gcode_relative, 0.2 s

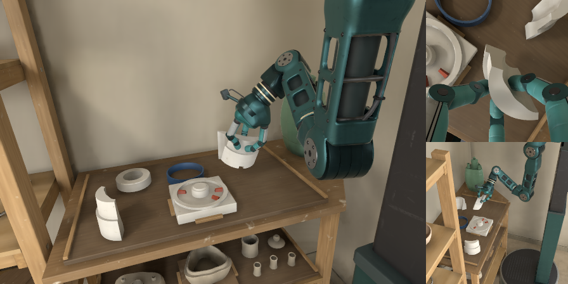R 418 18 150, 39 8 -92, 9 -99 -4, 21, tips 0 -15 151, 21 12 153, -14 8 151. Base. Camera -229 316 449, 88 -28 -38, -33 -94 -5

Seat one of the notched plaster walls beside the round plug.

G91 G1 X1.2 Y0.2 Z0.4 A0.1 B-0.5 C0.5 S5.5
M100 (index) -0.5 0.3 -1.7
M100 (middle) 0.0 1.0 0.0
